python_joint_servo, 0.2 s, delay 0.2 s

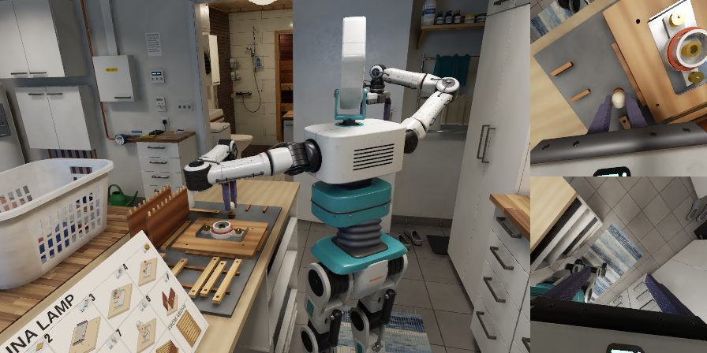R joints -7 122 33 104 -53 102 -150, 350 -368 319, 0 0 -100, 0 -100 0, 128. L joints 57 80 -56 121 -94 94 71, 360 368 65, 0 -1 -100, -53 85 -1, 30. Torso joints 408. Base. Camera -895 761 647, 86 -38 -33, -42 -91 -3
right.servo_j([-0.129, 2.130, 0.572, 1.812, -0.916, 1.784, -2.626])
right.gripper.move(0.128)
left.servo_j([0.995, 1.397, -0.975, 2.112, -1.634, 1.637, 1.239])
left.gripper.move(0.030)
torso.move(0.408)
base.move(0.000, 0.000, 0.000)

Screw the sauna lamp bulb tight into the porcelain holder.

left.servo_j([1.087, 1.473, -0.878, 2.155, -1.492, 1.768, 1.384])
left.gripper.move(0.028)
